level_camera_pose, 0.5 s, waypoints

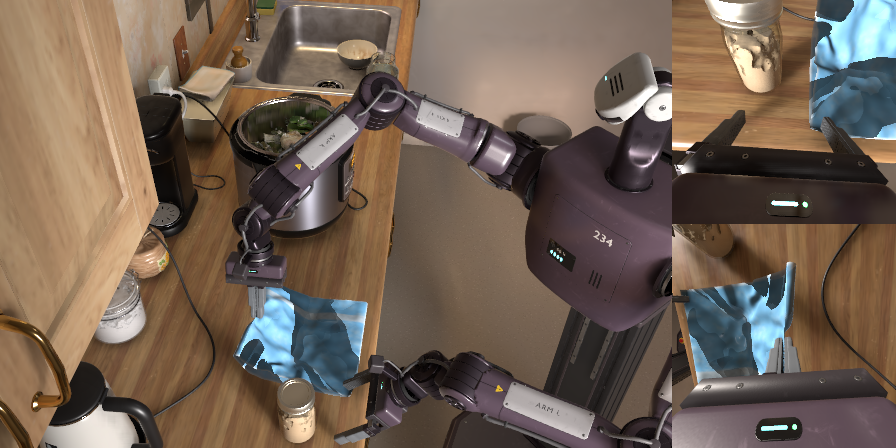R -158 1073 917, -3 97 -25, -99 0 13, 2. L 18 1151 738, -74 66 9, 14 3 99, 110. Camera 2079, 0 67 74, 100 0 0
R461768479497597475401500513002 L505788435426566509514503599110

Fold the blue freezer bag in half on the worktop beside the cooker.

R454780480496597475401500514001 L505788434426567508514503599110
